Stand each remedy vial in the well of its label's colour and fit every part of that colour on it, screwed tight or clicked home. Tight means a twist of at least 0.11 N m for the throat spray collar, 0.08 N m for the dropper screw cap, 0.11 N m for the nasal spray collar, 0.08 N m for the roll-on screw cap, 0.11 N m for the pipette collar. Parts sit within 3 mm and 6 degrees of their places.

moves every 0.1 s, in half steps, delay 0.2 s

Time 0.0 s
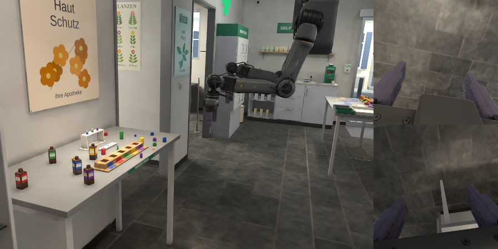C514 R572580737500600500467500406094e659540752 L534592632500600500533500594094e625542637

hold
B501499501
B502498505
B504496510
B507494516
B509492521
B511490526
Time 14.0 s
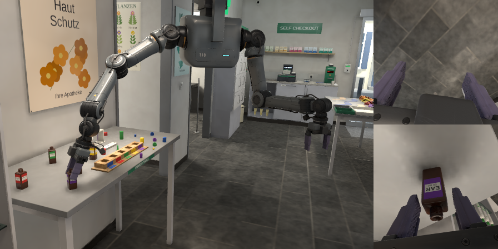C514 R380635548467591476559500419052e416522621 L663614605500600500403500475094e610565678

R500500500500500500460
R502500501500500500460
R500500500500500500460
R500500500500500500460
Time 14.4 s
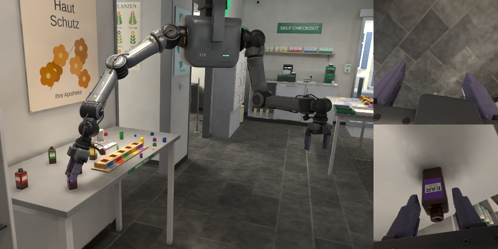C514 R380635548467591476559500420052e416523621 L663614605500600500403500475094e609565678

R500500500500500500466
hold
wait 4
R502492507
R505484518500498500500
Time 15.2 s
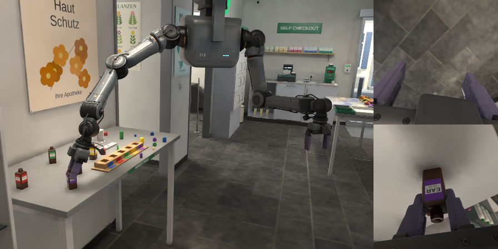C514 R380635549467591476559500420034e416523621 L663614605500600500403500475094e609565678

R511476543500494500500
R520474568500488500500
R527476587500476500500
R532480597501464498500
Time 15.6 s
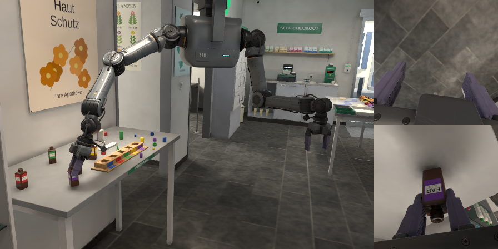C514 R382632553467591475561500421034e410518626 L663614605500600500403500475094e609565678

R535482602501452498500
R535482602500446500500
R537482602500444500500
R538482600501442498500
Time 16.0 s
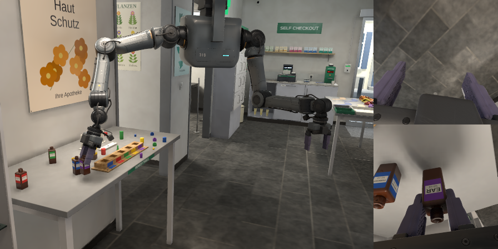C514 R388627574475591468579500439034e398501639 L663614605500600500403500475094e609565678

R537486602501442498500
R537492604500442500500
R537496604498442499500
R537496604498444499500
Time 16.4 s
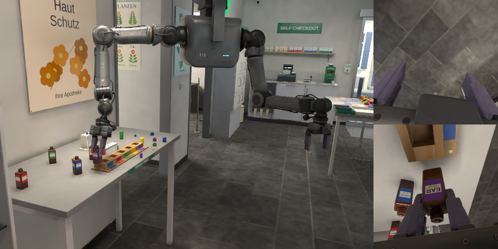C514 R397623596491591461597500477034e394487645 L663614605500600500403500475094e609565678

R536496606500444500500
R538498605500444500500
R537498604500444500500
R537498609501442498500
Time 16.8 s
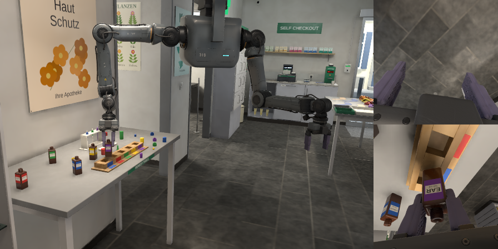C514 R405622620508591460598500521034e393483646 L663614605500600500403500475094e609565678

R535498608501442498500
R535498608500444500500
R535498608500444500500
R535498610500444500500
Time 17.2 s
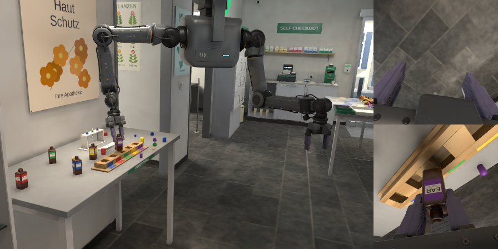C514 R413622643525591468580500561034e393485647 L663614605500600500403500475094e609565678

R534496607500450500500
R534498606500460500500
R530500598500472500500
R526506584500482500500
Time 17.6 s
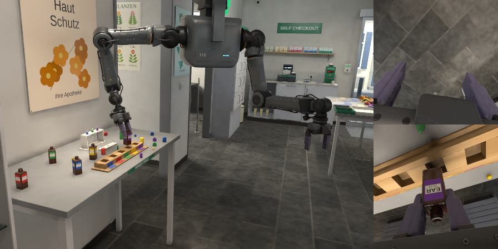C514 R421621667536591480549500587034e393490650 L663614605500600500403500475094e609565678

R517512557
R508514529502498501500
R503508511
hold
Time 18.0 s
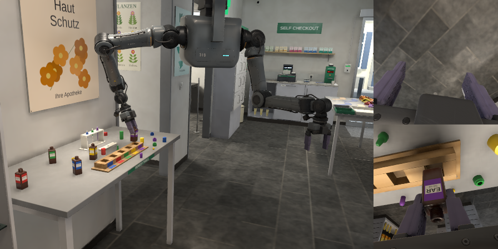C514 R427623685538591485535501594034e393497654 L663614606500600500403500475094e609565678

hold
hold
R502500494
R503502490
R503506490500498500500
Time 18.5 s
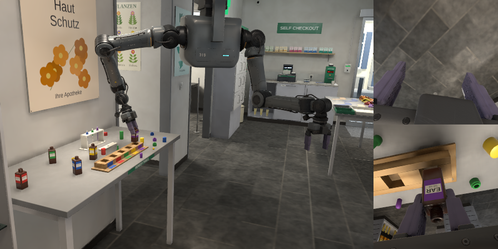C514 R427624687538591486535500594034e393499655 L663614605500600500403500475094e609565678

R502510492
R502518494e505522497
R501526498e506528502
R501528498
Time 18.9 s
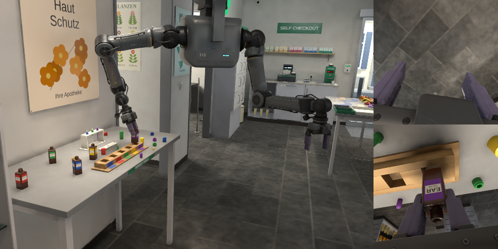C514 R428625685538591486534500594034e393499654 L663614605500600500403500475094e609565678

R497526503
R498522501
R498516501
hold
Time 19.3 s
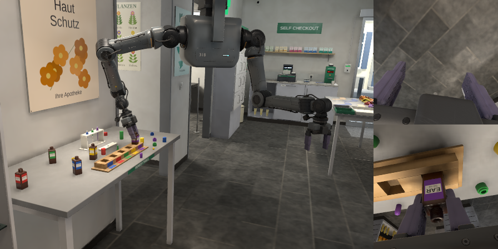C514 R428632685538591486534500594034e395505655 L663614605500600500403500475094e609565678

R498502501
hold
hold
R500500500500500500500
hold
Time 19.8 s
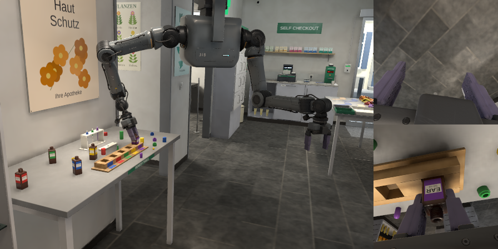C514 R428633685539591486534500594034e395506655 L663614605500600500403500475094e609565678

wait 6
R500500500500500500514
hold
hold
hold
hold
hold
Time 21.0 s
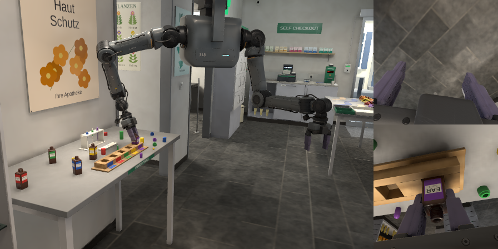C514 R428633685539591486534500594045e395506655 L663614605500600500403500475094e609565678

R500498500500500500504
R500488500
R498474501
R498456501
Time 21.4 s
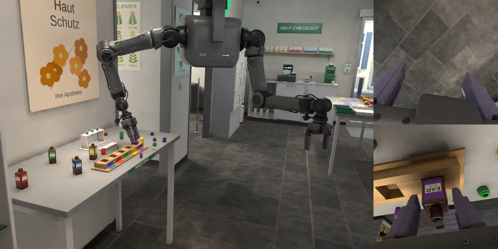C514 R428632685539591486534500594052e394505655 L663614605500600500403500475094e609565678

R493444494501500502500
R476450474
R455466456501496504500
R436484440503492511500
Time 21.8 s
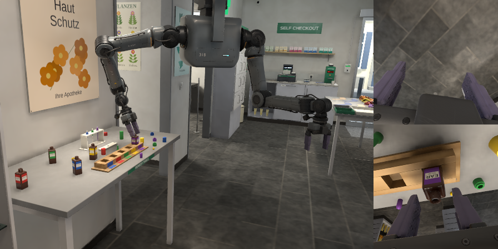C514 R427624684538592486534500594052e393498653 L663614605500600500403500475094e609565678

R425494428505488518500
R420498425507486521500
R418498424506486523500
R418498424506484523500
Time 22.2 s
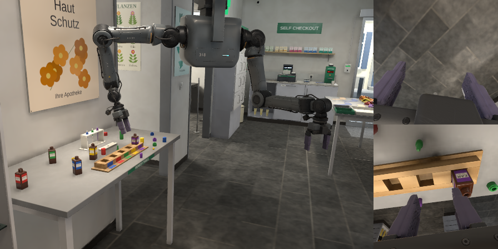C514 R414619672531595490529501596052e393484648 L663614605500600500403500475094e609565678

R418498424506484523500
R418498424505486524500
R420498425504486524500
R428502431503488518500
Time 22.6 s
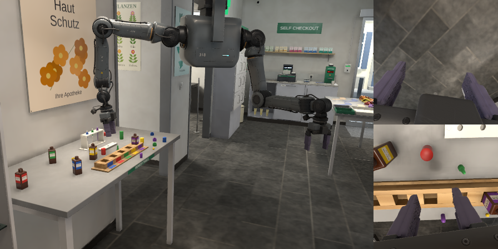C514 R396619655515599497517500598052e394475646 L663614605500600500403500475094e610565678

R439506443501492513500
R461512462500496508500
R481514480
R494510492
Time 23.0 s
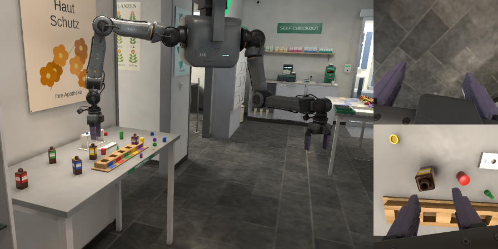C514 R380619640502600500509500600052e394475645 L663614605500600500403500475094e610565678

hold
hold
R500502500
R500508500
